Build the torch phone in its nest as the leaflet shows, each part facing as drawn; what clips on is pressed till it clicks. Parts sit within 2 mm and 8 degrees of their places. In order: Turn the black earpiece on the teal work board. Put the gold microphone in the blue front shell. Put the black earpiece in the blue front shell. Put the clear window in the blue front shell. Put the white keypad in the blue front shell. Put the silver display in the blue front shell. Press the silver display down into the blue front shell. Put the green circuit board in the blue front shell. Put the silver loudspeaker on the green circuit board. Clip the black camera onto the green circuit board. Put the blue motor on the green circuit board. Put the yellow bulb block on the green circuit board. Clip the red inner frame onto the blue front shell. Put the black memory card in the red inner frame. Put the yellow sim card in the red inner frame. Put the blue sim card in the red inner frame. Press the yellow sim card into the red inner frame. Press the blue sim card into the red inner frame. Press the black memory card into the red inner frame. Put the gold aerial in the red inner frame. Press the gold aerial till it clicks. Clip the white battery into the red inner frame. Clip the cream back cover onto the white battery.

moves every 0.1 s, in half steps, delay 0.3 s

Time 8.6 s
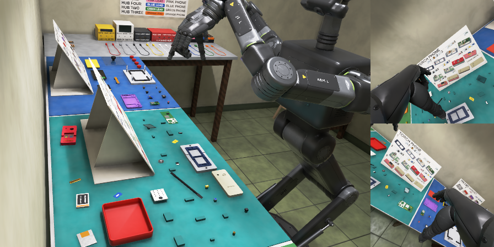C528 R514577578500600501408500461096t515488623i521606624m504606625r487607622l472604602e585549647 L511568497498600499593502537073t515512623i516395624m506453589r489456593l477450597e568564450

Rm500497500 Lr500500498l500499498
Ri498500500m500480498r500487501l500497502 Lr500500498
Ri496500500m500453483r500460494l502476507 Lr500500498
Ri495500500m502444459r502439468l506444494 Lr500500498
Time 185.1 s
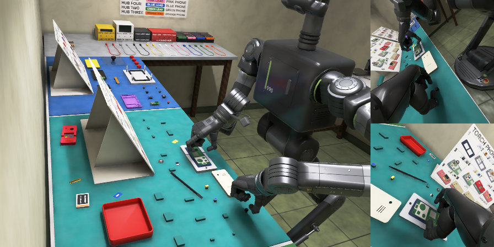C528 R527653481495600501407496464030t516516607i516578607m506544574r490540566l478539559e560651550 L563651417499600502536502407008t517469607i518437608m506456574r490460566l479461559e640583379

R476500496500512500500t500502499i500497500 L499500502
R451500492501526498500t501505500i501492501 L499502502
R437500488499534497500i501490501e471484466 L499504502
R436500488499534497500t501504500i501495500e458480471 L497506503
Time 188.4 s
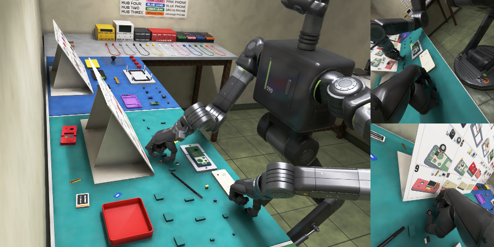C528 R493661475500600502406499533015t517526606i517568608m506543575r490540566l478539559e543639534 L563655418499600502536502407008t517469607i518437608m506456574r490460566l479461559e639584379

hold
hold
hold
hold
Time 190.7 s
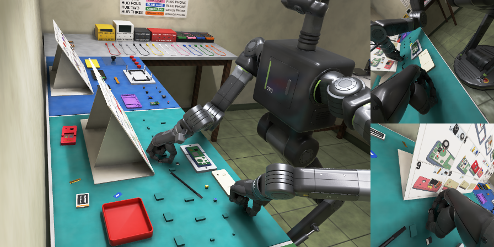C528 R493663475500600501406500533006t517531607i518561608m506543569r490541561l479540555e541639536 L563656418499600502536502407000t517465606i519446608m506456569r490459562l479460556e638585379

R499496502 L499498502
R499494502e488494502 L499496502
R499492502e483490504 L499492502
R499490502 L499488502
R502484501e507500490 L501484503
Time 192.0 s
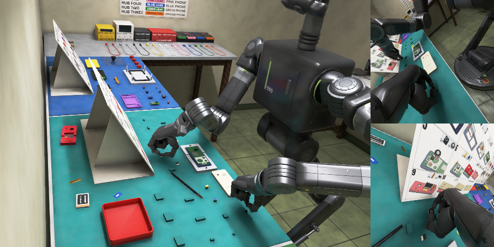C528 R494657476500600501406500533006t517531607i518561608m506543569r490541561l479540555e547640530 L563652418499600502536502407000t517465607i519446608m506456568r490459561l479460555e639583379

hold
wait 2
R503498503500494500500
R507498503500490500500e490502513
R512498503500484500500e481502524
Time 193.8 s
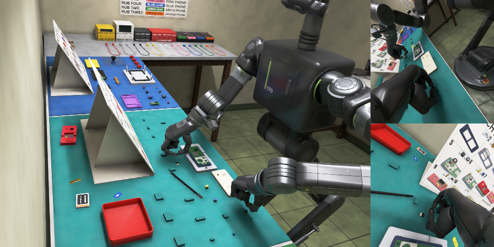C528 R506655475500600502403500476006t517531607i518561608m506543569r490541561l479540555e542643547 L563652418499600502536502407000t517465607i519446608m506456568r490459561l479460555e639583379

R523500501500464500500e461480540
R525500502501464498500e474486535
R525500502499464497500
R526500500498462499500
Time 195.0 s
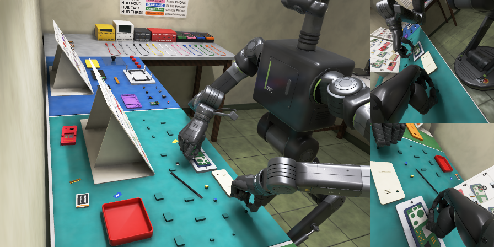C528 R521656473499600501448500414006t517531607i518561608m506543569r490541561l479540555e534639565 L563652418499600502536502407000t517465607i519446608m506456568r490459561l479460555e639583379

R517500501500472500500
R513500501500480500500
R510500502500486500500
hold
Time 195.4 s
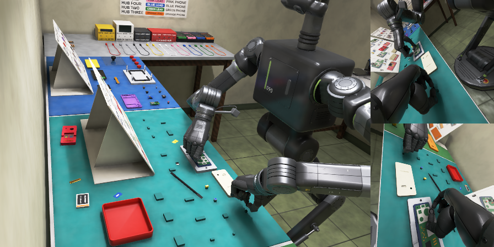C528 R526657473499600501468500405006t517531607i518561608m506543569r490541561l479540555e532637568 L563652418499600502536502407000t517465607i519446608m506456568r490459561l479460555e639583379

hold
hold
hold
R499502502
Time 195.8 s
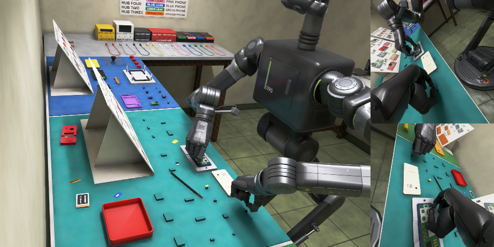C528 R528657473499600501478500402006t517531607i518561608m506543569r490541561l479540555e531636569 L563652418499600502536502407000t517465607i519446608m506456568r490459561l479460555e639583379

R499504502
R499506502
R500506500
R500504500500498500500 Lt501498499i501503498r500500499
hold
R499500502
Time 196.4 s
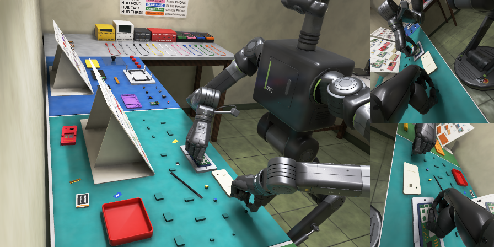C528 R528658473499600501478500402006t517531607i518561608m506543569r490541561l479540555e531637569 L563652418499600502536502407000t517465607i519446608m506456568r490459561l479460555e639583379

R501502503
hold
R499502502
hold
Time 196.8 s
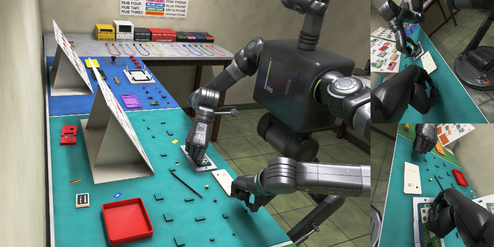C528 R528658472499600501479501402006t517531607i518561608m506543569r490541561l479540555e531637569 L563652418499600502536502407000t518465607i519446608m506456568r490459560l478460555e639583379

R499502502
hold
R499502502
R499498502
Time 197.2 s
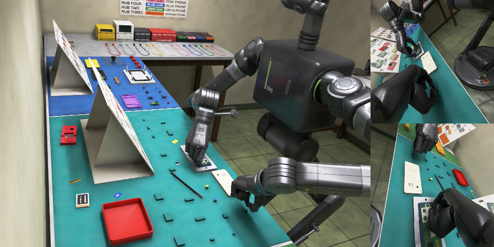C528 R528659472499600501479501402006t517531607i518561608m506543569r490541561l479540555e531637570 L563652418499600502536502407000t518465607i519446608m506456568r490459560l478460555e639583379

hold
hold
hold
hold
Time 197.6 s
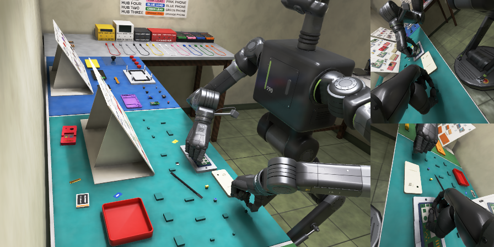C528 R528659473499600501479501402006t517531607i518561608m506543569r490541561l479540555e531637570 L563652418499600502536502407000t518465607i519446608m506456568r490459560l478460555e639583379

hold
Rt500501499i500498499
Rt500501500i500499500
Rt500499500i500501500
Rt500498500i500502500
Rt500497500i500503500
Rt500498500i499504500m500500502r500500502l500500502
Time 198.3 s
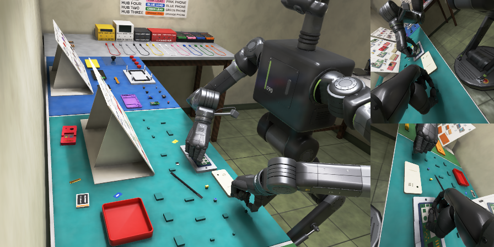C528 R528659472499600501479501402006t517531607i518561608m506543569r490541561l479540555e531637570 L563652418499600502536502407000t518465607i519446608m506456568r490459560l478460555e639583379

Rm500500504r500499503
Rm500500504
Rm500500503r500499503l500500502
Rm500500502r500500502
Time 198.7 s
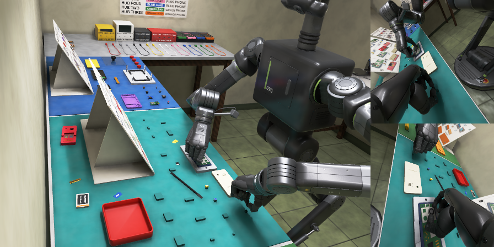C528 R528659472499600501479501402010t517529607i518564608m506543570r490541562l479540556e531637570 L563652418499600502536502407000t518465607i519446608m506456568r490459560l478460555e639583379

R499498502r500500502l500499502
R499494502
R499488502
R501480503
R501474503
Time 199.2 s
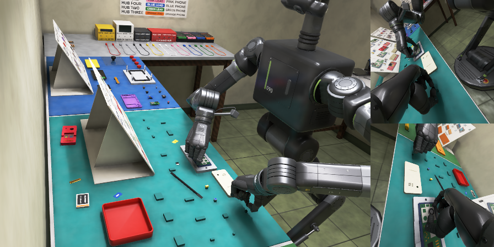C528 R528659472499600501479501402011t517528607i517566608m506543574r490540565l479539559e531637570 L563652418499600502536502407000t518465607i519446608m506456568r490459560l478460555e639583379

R501468503
R495460511
R485450535498500499500
R473448563498502499500
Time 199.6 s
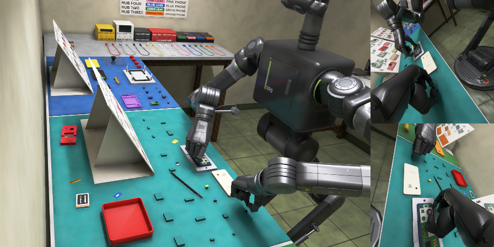C528 R528657473499600501479501402011t517528607i517566608m506543574r490540566l479539559e530636569 L563652418499600502536502407000t518465607i519446608m506456568r490459560l478460555e639583379

R471462583498506499500
R471476592500510500500
R475486594501512498500
R473486593501512498500
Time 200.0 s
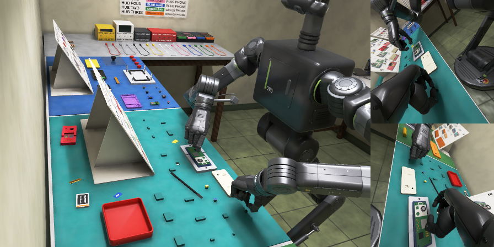C528 R526647478499600500479500402011t517528607i517566608m506543574r490540566l479539559e527633572 L563652418499600502536502407000t518465607i519446608m506456568r490459560l478460555e639583379

R473486593500512500500
R472486595502514501500
R472486595502514501500
R472484595500512500500
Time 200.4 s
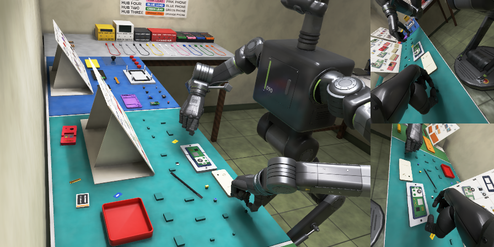C528 R521643497499600500471499404011t517528607i517566608m506543574r490540566l479539559e529628591 L563652418499600502536502407000t518465607i519446608m506456568r490459560l478460555e639583379

R473484593500512500500
R471486592501512498500e550426596
R471488592501512498500e557414592
R475490579500510500500
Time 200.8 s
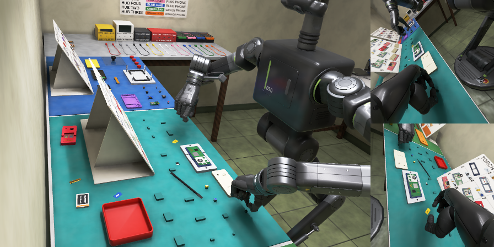C528 R516641513499600500463499407011t517528607i517566608m506543574r490540566l479539559e535619611 L563652418499600502536502407000t518465607i519446608m506456568r490459560l478460555e639583379

R485494546502506501500
hold
hold
hold
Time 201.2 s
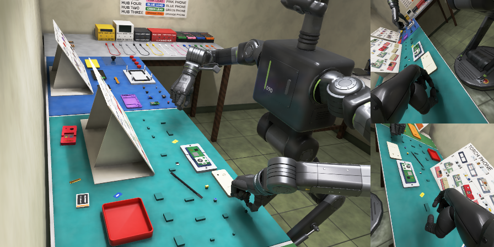C528 R510638534499600500455499411011t517528607i517566608m506543574r490540566l479539559e546602630 L563652418499600502536502407000t518465607i519446608m506456568r490459560l478460555e639583379

hold
hold
hold
R501500498
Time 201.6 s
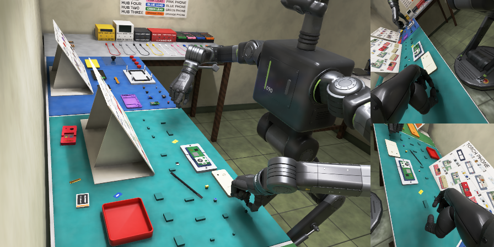C528 R509638536499600500454500411011t517528607i517566608m506543574r490540566l479539559e547599631 L563652418499600502536502407000t518465607i519446608m506456568r490459560l478460555e640583379

hold
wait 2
L495498507
L490498518
L486498529
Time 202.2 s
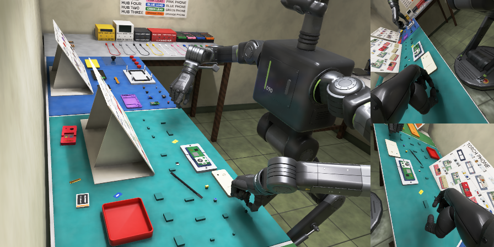C528 R509638536499600501454500411011t517528607i517566608m506543574r490540566l479539559e547600631 L563652418499600502536502407000t518465607i519446608m506456568r490459560l478460555e639583379

L481498535
L474496545
L470496555
L470496561
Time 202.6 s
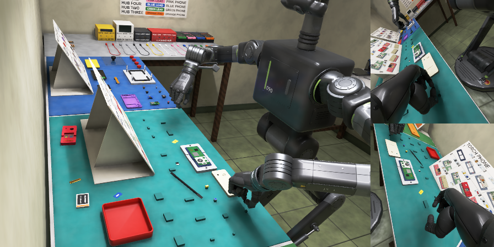C528 R509638536499600501454500411011t517528607i517566608m506543574r490540566l479539559e547600631 L562652422499600502536502407000t518465607i519446608m506456568r490459560l478460555e637584379

L468496560500498500500
L468496560
L468496560
L469498558e440514507
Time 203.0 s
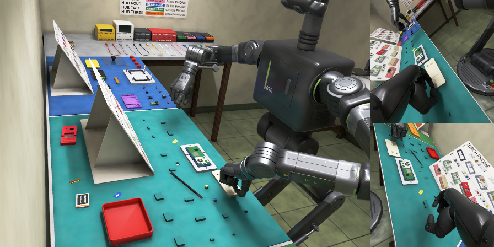C528 R509638536499600501454500411011t517528607i517566608m506543574r490540566l479539559e547600631 L556651433499600502536502407000t518465607i519446608m506456568r490459560l478460555e629588379

L469498558
L469498558
L470500559
L470502559
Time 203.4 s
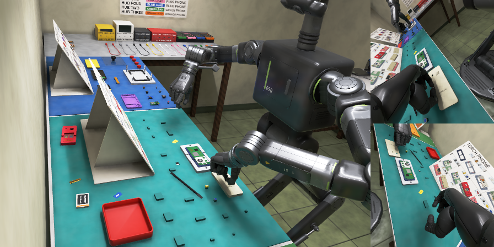C528 R509638536499600501454500411011t517528607i517566608m506543574r490540566l479539559e547600631 L550651445500600502536502407000t518465607i519446608m506456568r490459560l478460555e618592380

L470504559
L470502559
L472502560
L475502553
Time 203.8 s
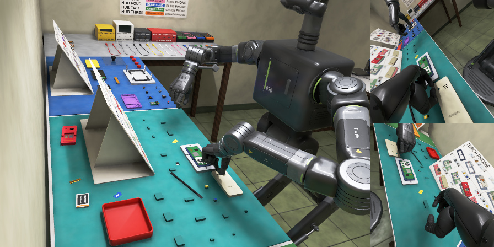C528 R509638536499600501454500411011t517528607i517566608m506543574r490540566l479539559e547600631 L543651457500600502536502407000t518465607i519446608m506456568r490459560l478460555e605596383

L480502542
L485500530
L488500523
hold
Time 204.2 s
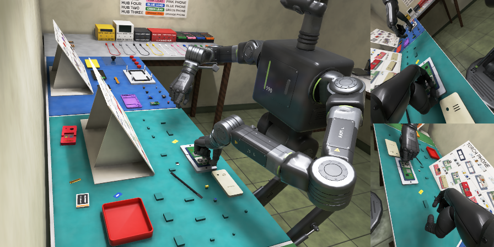C528 R509638536499600500454500411011t517528607i517566608m506543574r490540566l479539559e547600631 L538652467500600502536502407000t518465607i519446608m506456568r490459560l478460555e594600389

L498498504
hold
hold
hold
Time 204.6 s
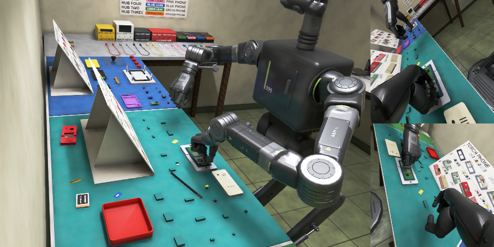C528 R509638536499600500454500411011t517528607i517566608m506543574r490540566l479539559e547600631 L536652473499600502536502407000t518465607i519446608m506456568r490459560l478460555e589601392

hold
L502500494
Le502492496
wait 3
L502502501t500497498i500502499
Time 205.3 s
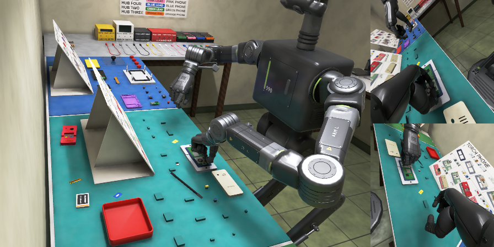C528 R509638536499600500454500411011t517528607i517566608m506543574r490540566l479539559e547600631 L536652472499600502536502407000t518465607i519446608m506456568r490459560l478460555e589601391

L503502503
L503502503
L502502501
L503502499
hold
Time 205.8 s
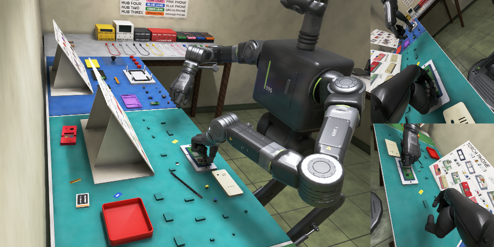C528 R509638536499600500454500411011t517528607i517566608m506543574r490540566l479539559e547600631 L536653473499600502536502407000t518465606i519446608m506456568r490459560l478460555e589601391

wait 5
L501500498
hold
L501502498
hold
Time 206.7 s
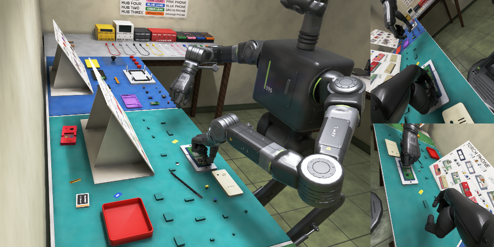C528 R509638536499600500454500411011t517528607i517566608m506543574r490540566l479539559e547600631 L536653473499600502536502407000t518465606i519446608m506456568r490459560l478460555e589601391

L503502499
hold
L501502498
hold
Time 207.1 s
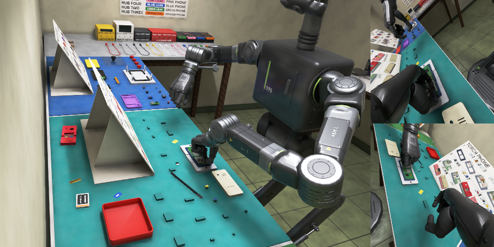C528 R509638536499600500454500411011t517528607i517566608m506543574r490540566l479539559e547600631 L536653473499600502536502407000t518465606i519446608m506456568r490459560l478460555e589601391

hold
hold
L503502499
hold
